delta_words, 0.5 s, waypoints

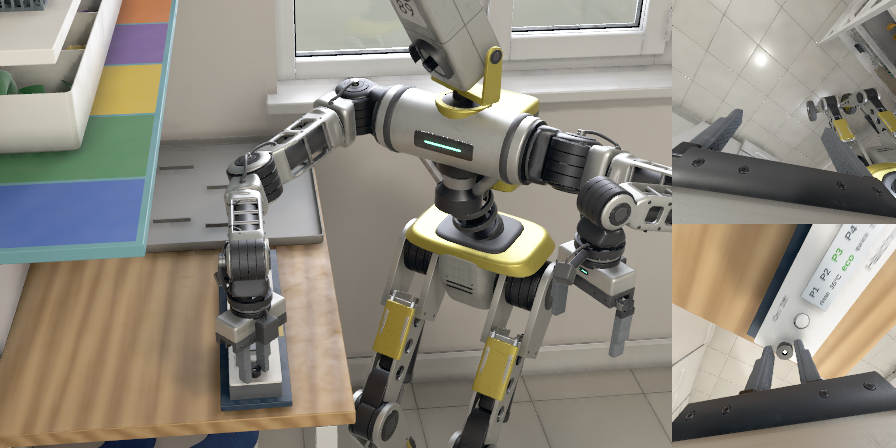R -137 1010 1265, 0 100 0, 66 0 75, 29. L 366 876 1193, 0 100 0, -52 0 85, 110. Base. Camera 1075, 0 51 86, 100 1 0

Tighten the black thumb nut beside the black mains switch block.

R down 1 ccw 60 tipright 1 L right 0 B500500500
